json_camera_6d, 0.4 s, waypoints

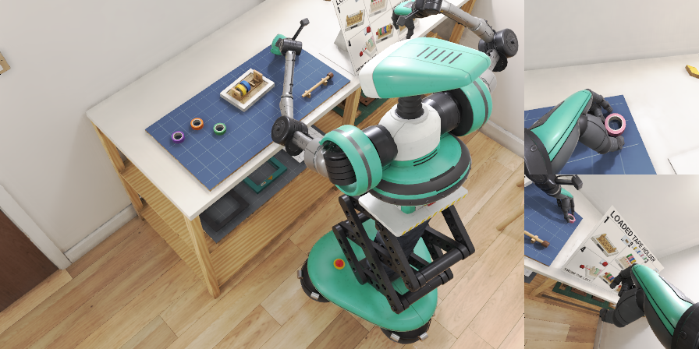R 478 -490 1606, 20 45 87, -51 -71 49, 28, tips 15 17 125, 15 76 125, 6 44 74, -10 40 66, -21 39 59. L 110 -499 1866, 40 8 91, 75 54 -38, 34, tips 15 -13 124, 15 -81 126, 7 -44 74, -10 -40 66, -21 -39 60. Base. Camera 2105, -2 -56 -83
{"right": {"position": [0.478, -0.490, 1.606], "rotation": [-0.837, 0.540, -0.087, -0.509, -0.711, 0.485], "gripper": 0.028, "thumb": [0.015, 0.017, 0.125], "index": [0.015, 0.076, 0.125], "middle": [0.006, 0.044, 0.074], "ring": [-0.010, 0.040, 0.066], "little": [-0.021, 0.039, 0.059]}, "left": {"position": [0.110, -0.499, 1.866], "rotation": [0.523, -0.838, -0.158, 0.750, 0.540, -0.382], "gripper": 0.034, "thumb": [0.015, -0.013, 0.124], "index": [0.015, -0.081, 0.126], "middle": [0.007, -0.044, 0.074], "ring": [-0.010, -0.040, 0.066], "little": [-0.021, -0.039, 0.060]}, "base": [0.000, 0.000, 0.000]}

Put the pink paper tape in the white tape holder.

{"right": {"position": [0.478, -0.490, 1.606], "rotation": [-0.837, 0.540, -0.087, -0.509, -0.711, 0.485], "gripper": 0.028, "thumb": [0.015, 0.017, 0.125], "index": [0.015, 0.076, 0.125], "middle": [0.006, 0.044, 0.073], "ring": [-0.010, 0.040, 0.065], "little": [-0.021, 0.039, 0.059]}, "left": {"position": [0.110, -0.496, 1.871], "rotation": [0.523, -0.838, -0.158, 0.750, 0.540, -0.382], "gripper": 0.024, "thumb": [0.015, -0.019, 0.124], "index": [0.015, -0.071, 0.126], "middle": [0.007, -0.044, 0.074], "ring": [-0.010, -0.040, 0.066], "little": [-0.021, -0.039, 0.059]}, "base": [0.000, 0.000, 0.000]}
